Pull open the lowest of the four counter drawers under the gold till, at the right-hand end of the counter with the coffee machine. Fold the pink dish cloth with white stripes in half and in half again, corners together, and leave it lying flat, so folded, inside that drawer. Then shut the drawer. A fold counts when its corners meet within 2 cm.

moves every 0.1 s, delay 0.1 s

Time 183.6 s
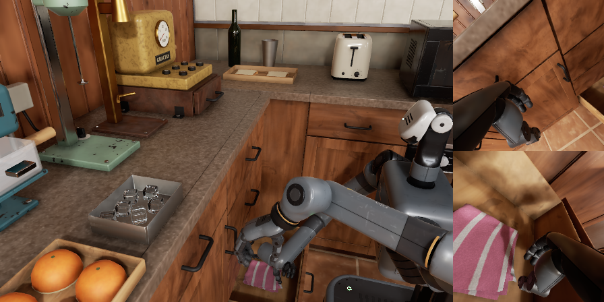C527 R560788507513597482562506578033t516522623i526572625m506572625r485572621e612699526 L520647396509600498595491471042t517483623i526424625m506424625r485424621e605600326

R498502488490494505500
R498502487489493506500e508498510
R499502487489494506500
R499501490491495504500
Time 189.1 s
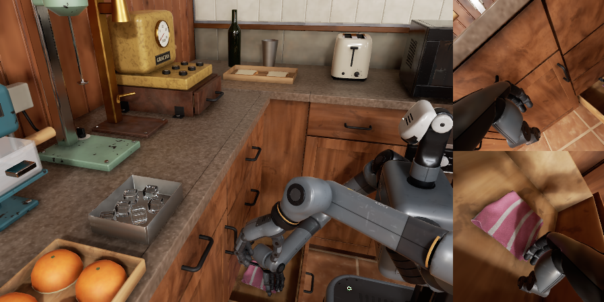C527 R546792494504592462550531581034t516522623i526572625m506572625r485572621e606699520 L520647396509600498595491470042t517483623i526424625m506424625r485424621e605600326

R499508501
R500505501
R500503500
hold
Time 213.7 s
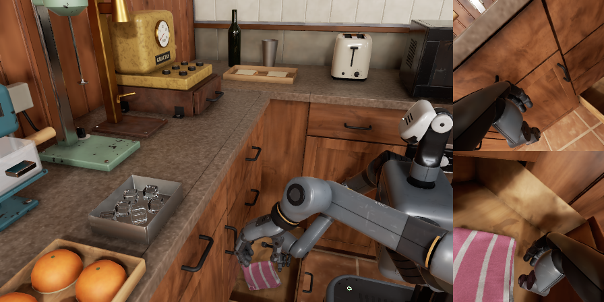C527 R560787521495599485535516592029t517524623i526570625m506569625r485570621e626698536 L520647396509600498595491471042t517483623i526424625m506424625r485424621e605600326

R495508484504517494500
R495507485503517494500i500501500m500501500r500501500
R495507486503516494500
R496507486503516493500
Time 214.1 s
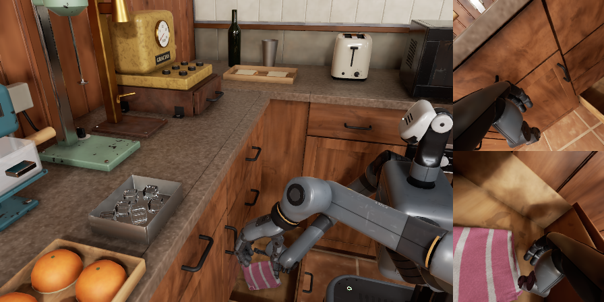C527 R557791514501600491560506579032t517523623i526571625m506571625r485571621e617702524 L520647396509600498595491471042t517483623i526424625m506424625r485424621e605600326

R496506487502514493500e476501477
R496505490502512495500
R497503493501509496500
R499502495500505497500
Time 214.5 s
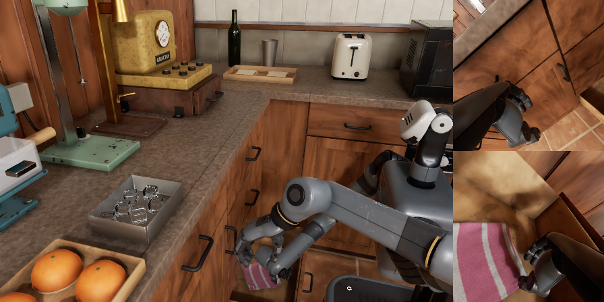C527 R556793510508599493574498567032t517523623i526571625m506571625r485571621e609703515 L520647396509600498595491471042t517483623i526424625m506424625r485424621e605600326

R499501498500502499500
hold
hold
hold
R500502499
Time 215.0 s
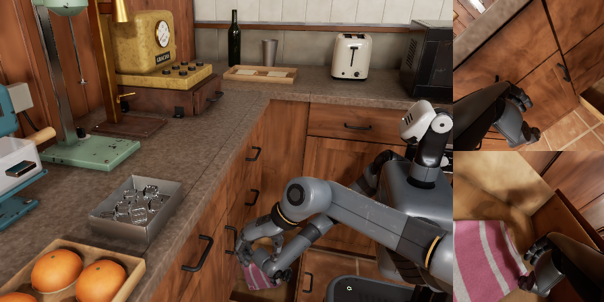C527 R556793509509599493576497565032t517523623i526571625m506571625r485571621e608702514 L520647396509600498595491471042t517483623i526424625m506424625r485424621e605600326

R499505499
R499507499
R499508499
R499507499
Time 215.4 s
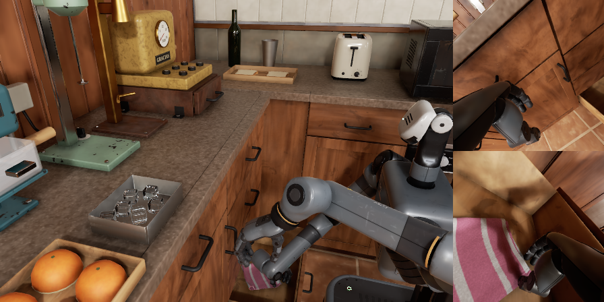C527 R555796509509599493576497565031t516524623i526572625m506571625r485571621e606702511 L520647396509600498595491471042t517483623i526424625m506424625r485424621e605600326

R500505499
Rt501498501
R501505500t501497501
hold
Rt501496501
Rt501498501r500498500
Rt501503500i500497500m500498500r501494500
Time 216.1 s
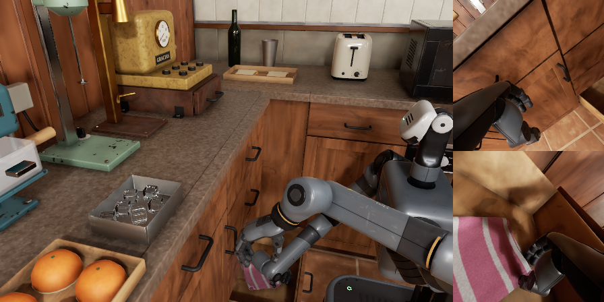C527 R555796509509599493576498565031t516524623i526572625m506571625r485570621e606702511 L520647396509600498595491471042t517483623i526424625m506424625r485424621e605600326

R501506499t501509498i500494499m500497499
Rt501511498i499492499m500496499
Rt502512498i499492499m500496499r500498500
R500505499t502513497i499490498m500495499r500498500
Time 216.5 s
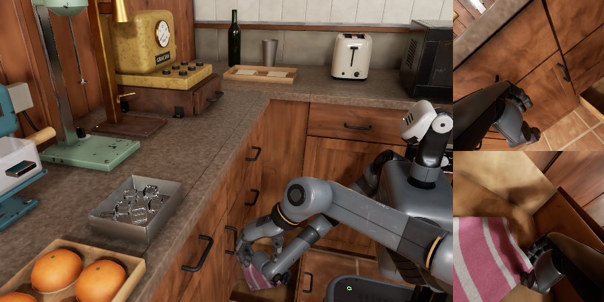C527 R555796509509599494576496565015t517536621i525568624m506566624r486565621e605702511 L520647396509600498595491471042t517483623i526424625m506424625r485424621e605600326

R499505497t502512496i499489497m500495499r500497500
Ri499490498m500495499r500497500
R499504497t500504499r500497500
hold
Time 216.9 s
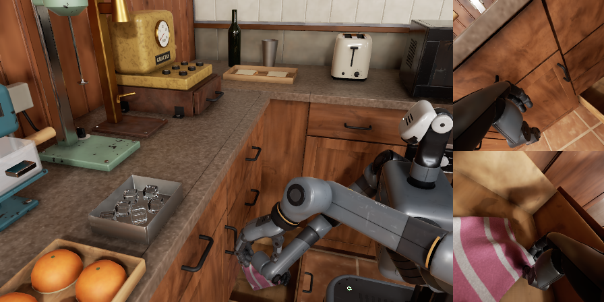C527 R555796509509599494576496565003t518542619i525562623m506562623r486562621e605702510 L520647396509600498595491471042t517483623i526424625m506424625r485424621e605600326

R499504497t500507498i499492499m500497500r500497500
R499504497t501509497i499491498m500496499
R499504497t501512495i499488496m500495498r500498500
R499504497i499488496m500495498r500498500
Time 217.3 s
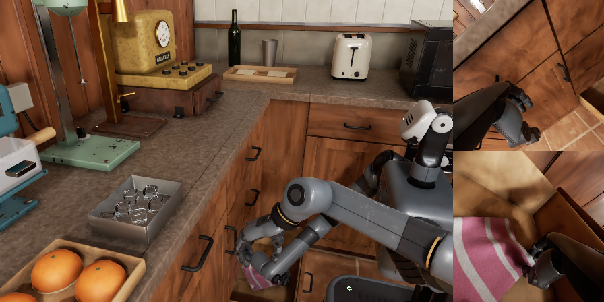C527 R554796508509599494576496565000t518544619i525561624m506560623r486559621e604702509 L520647396509600498595491471042t517483623i526424625m506424625r485424621e605600326

Rt501509497i499489497m500496499
Rt501507498i499491498m500497500
Rt501506498r500499500
Rt501503499i499492498r500498500
Rt500500501i500494499m500498500
Rt500497501i500497499m500499500
R501500498t500496502i500497500r500499500
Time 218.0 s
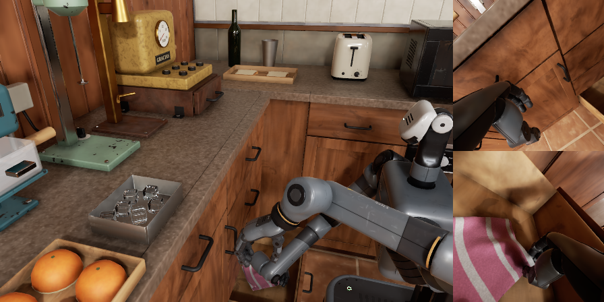C527 R554796508509599494576496565002t517541621i525561624m506558624r487556621e604702509 L520647396509600498595491471042t517483623i526424625m506424625r485424621e605600326

R501494499499499501500i500498500
R504487504499497504500t500497501m500501500
R506483507498494506500r500499500
R507486511498490506500t500497501i500501500m500501501r500501500
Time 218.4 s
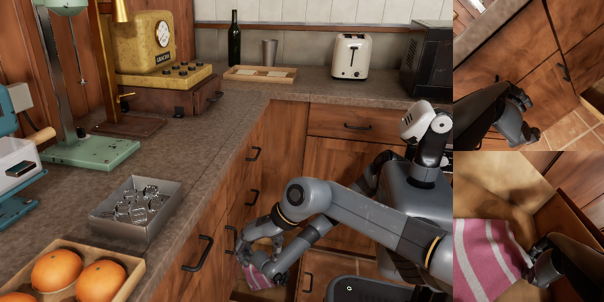C527 R555791509505600493572502569005t517537623i525559624m506559624r487555621e611703517 L520647396509600498595491471042t517483623i526424625m506424625r485424621e605601326

R506491513497486506500t500496501i500502500m500502501r500505500
R506494515497485506500t500494501i500504501m500504501r499508500e521493529
R505495517497484505500i500502500m500503500
R505496517497483505500t500495500i500504500m500504500r499506500
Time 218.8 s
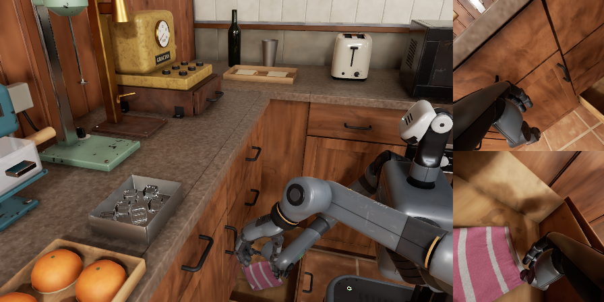C527 R557788515498599489555511583014t517532624i525562625m506562625r486562621e620701529 L520647396509600498595491470042t517483623i526424625m506424625r485424621e604600326

R505496516497483505500t500498500i500501500m500501500r500502500
R505495516497484505500t500497500i500503500m500503500r500503500
R504495516497484505500
R504496514497486505500t500497500i500503500m500503500r500503500
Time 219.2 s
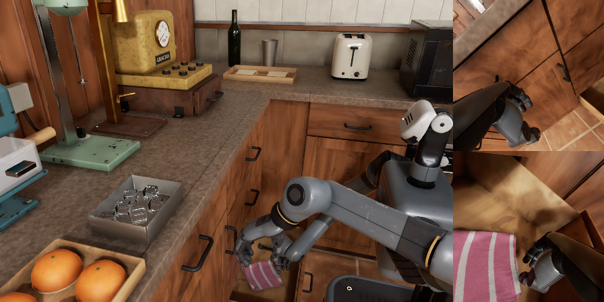C527 R559786521495599484534517592019t517529624i525565625m506565625r486565621e629696539 L520647396509600498595491470042t517483623i526424625m506424625r485424621e605600326

R504497511498489504500
R502498506499494502500
hold
hold
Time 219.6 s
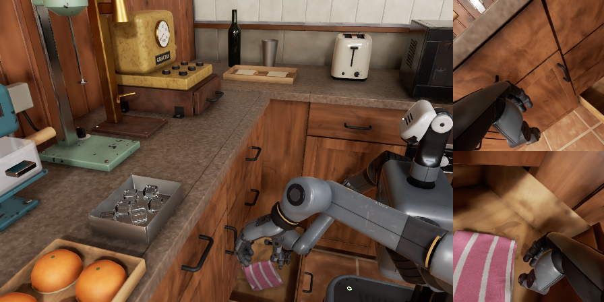C527 R560785525493598480520521596024t517526624i525567625m506567625r486568621e633693543 L520647396509600498595491471042t517483623i526424625m506424625r485424621e605600326

hold
R500501499501502499500
R500503496502504498500t500498500i500502500m500502500r500502500
R500505492503507497500
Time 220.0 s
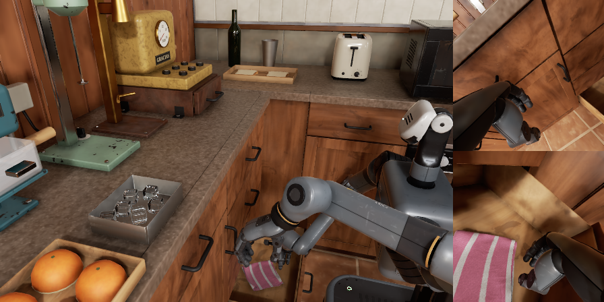C527 R560786524494598482525519595026t517525624i525568625m506568625r485569621e632694541 L520647396509600498595491471042t517483623i526424625m506424625r485424621e605600326

R500506489504510496500i500502500m500502500e485509486
R499507487505513494500t500498500i500502500m500502500r500502500
R499508485505514493500t500498500i500502500m500502500
R499509483505515493500t500498500i500502500m500502500r500502500
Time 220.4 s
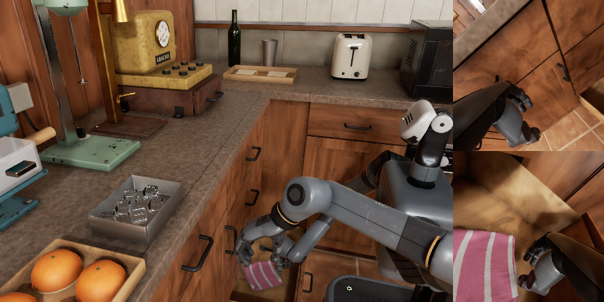C527 R560789519499599489542510590030t517524624i526570625m506570625r485571621e624699533 L520647396509600498595491471042t517483623i526424625m506424625r485424621e605600326

R497509484505515493500
R496508486504513492500t500499500
R496506488503511493500
R498504491502508495500
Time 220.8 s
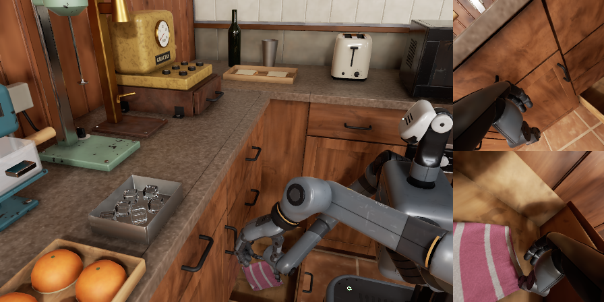C527 R559793512509599495561498579032t517522624i526571625m506571625r485572621e615703521 L520647396509600498595491471042t517483623i526424625m506424625r485424621e605600326

R499502494501505497500
R499501497
hold
hold
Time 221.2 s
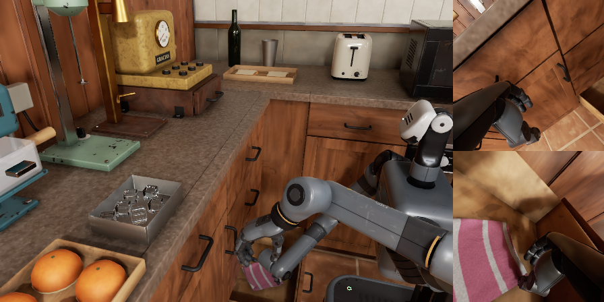C527 R559793511511599495563497578032t517522624i526571625m506571625r485572621e612703518 L520647396509600498595491471042t517483623i526424625m506424625r485424621e605600326

hold
R499501500
R498503499500501501500
R497504499499501501500
R497505499499500501500
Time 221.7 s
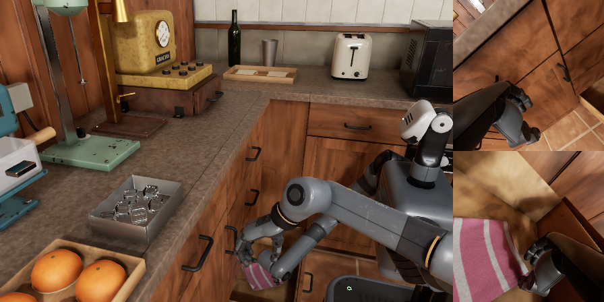C527 R558794511510599495564498577032t517522624i526571625m506572625r485572621e612703517 L520647396509600498595491471042t517483623i526424625m506424625r485424621e605600326

R498506500
R499507500
R500506500
R500505499
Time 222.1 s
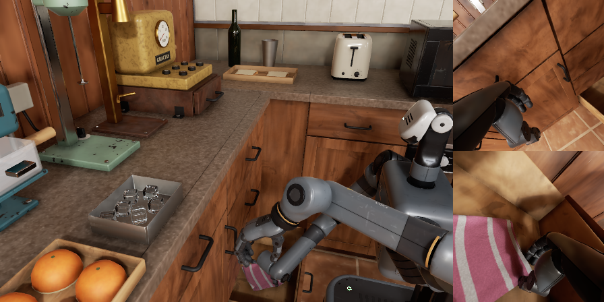C527 R557796511509599495563498577032t516523623i526572625m506572625r485572621e611703515 L520647396509600498595491470042t517483623i526424625m506424625r485424621e605600326

hold
R501505500t501499500
Rt501498500
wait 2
R502505499498500500500
R502506499498500501500r500499500
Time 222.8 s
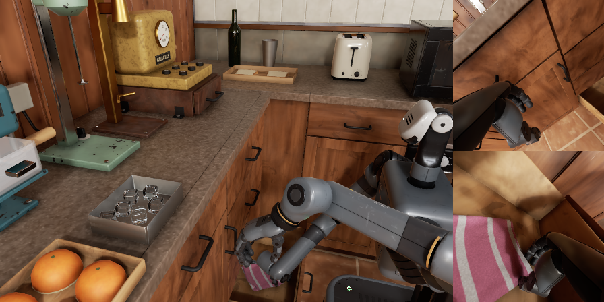C527 R557796511509599495563498577032t516522623i526571624m506572625r485572621e610703515 L520647396509600498595491471042t517483623i526424625m506424625r485424621e605600326

R501506499498500501500t501504500i500498500m500498500r501494500
R501506499497500501500t501511498i500494499m500496499
R501506498t502522495i499488498m500493498
R500506497t503530489i499482495m500491497r500498499
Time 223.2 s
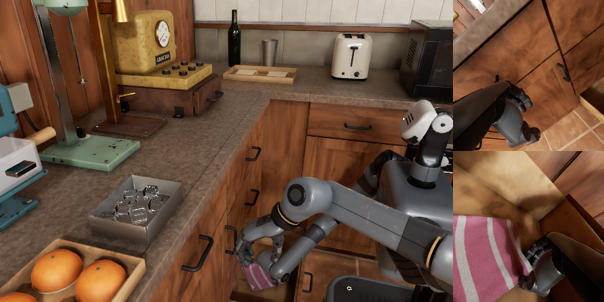C527 R557796512508599494564500577023t517529622i526569624m506569624r486566621e611703516 L520647396509600498595491471042t517483623i526424625m506424625r485424621e605600326

Ri499484496m500492498r500497500
R500504497t502512496m500494499r500496500
R500504497t501508497i499492498r500496500
R499504496t501507498i499492498r500496500
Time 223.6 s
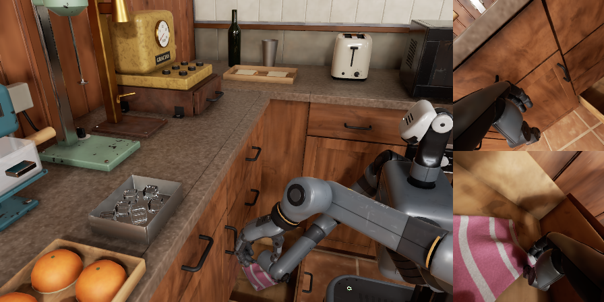C527 R557796511508599493564500577001t518544619i525562623m506562623r486562621e611703516 L520647396509600498595491471042t517483623i526424625m506424625r485424621e605600326

Rt501504499i499492499m500496499r500496500
hold
R500505497
Rt500503500i499494499m500497500r500498500
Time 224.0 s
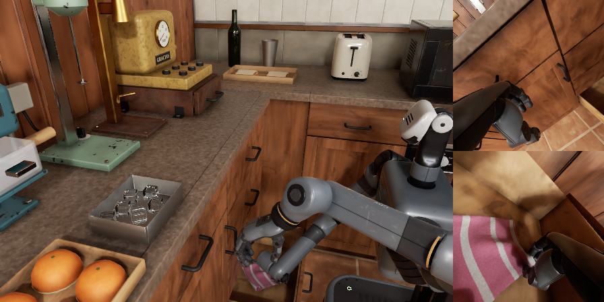C527 R557796510508599493564500577002t518542620i525561623m506561623r486558621e611703515 L520647396509600498595491471042t517483623i526424625m506424625r485424621e605600326

R500505497t500501500i500495499m500498500
Rt500499501i500497500
Rt500497501m500499500r500499500
Rt500496501i500499500
Rt500496501r500499500
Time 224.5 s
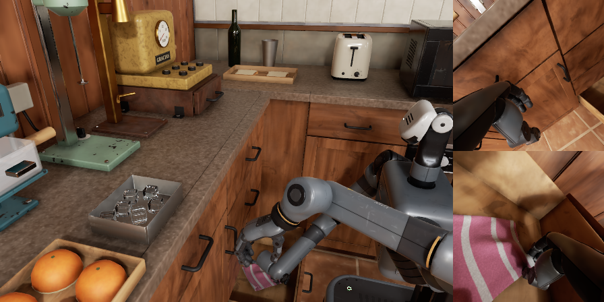C527 R556796510508599493564500577004t517539621i525559624m506560624r487556621e610703515 L520647396509600498595491471042t517483623i526424625m506424625r485424621e605600326

Rt500497501i500501500
Rt500497501i500501501
Rt500497501m500501500
Ri500501501
R502501498t500497501
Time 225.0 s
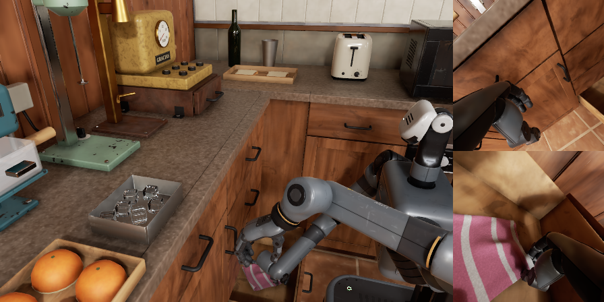C527 R556796510508599493563501577009t517535623i525560624m506560624r487556621e610703515 L520647396509600498595491471042t517483623i526424625m506424625r485424621e605600326

R502496499
R503489502500498501500m500500501e507498514
R504482504500496503500i500501500
R506483508499492504500r500501500
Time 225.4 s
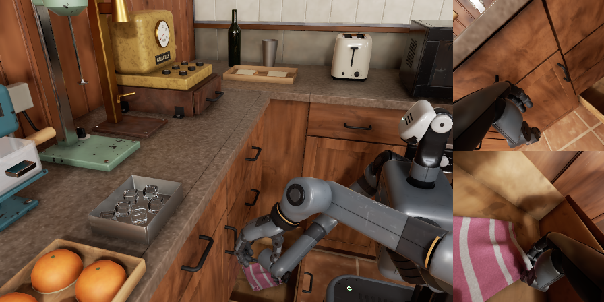C527 R557792510506600493561502579011t517533623i525561624m506560625r487556621e614703521 L520647396509600498595491471042t517483623i526424625m506424625r485424621e605600326

R506488513498489505500t500499500m500501500r500504500
R506491517497487506500t500496501i500503501m500504500r499508500
R506493518496485507500t500498501i500501501m500502500r499506500
R505494519495484507500t500496500i500504500m500504500r499507500
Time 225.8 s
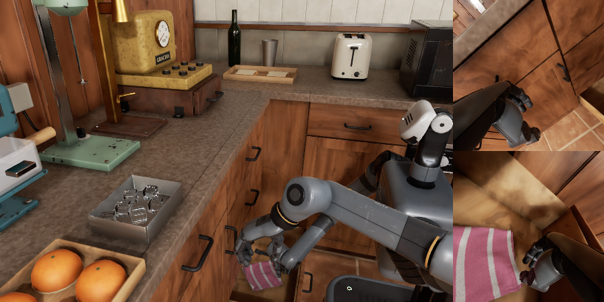C527 R560787517499599489544511589016t517530624i525563625m506563625r486562621e624700532 L520647396509600498595491470042t517483623i526424625m506424625r485424621e604600326

R505495519495484506500t500500499i500500499m500500499r500501500
R504496517496486506500t500497500i500504500m500504500r500504500
R503496514497489505500m500503500e515485519
R503497508498493503500r500502500
